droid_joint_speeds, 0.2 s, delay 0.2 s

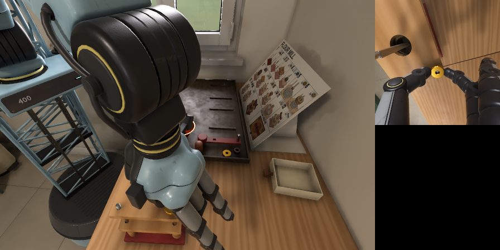R joints 5 38 3 91 -2 50 -12, 786 -38 1023, 1 1 -100, 98 18 1, 25, tips 0 -25 176, 30 102 174, 0 23 178, -30 102 174. Torso joints 555. Camera 912 -141 1364, -46 60 -66, 81 59 -3

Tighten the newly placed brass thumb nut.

[-0.20, 0.00, -0.27, 0.00, 0.19, 0.01, 0.92, 0.93, 0.000, 0.000, 0.000, 0.000, 0.000, 0.000, 0.000, 0.000, 0.000, 0.000, 0.000, 0.000, 0.000]
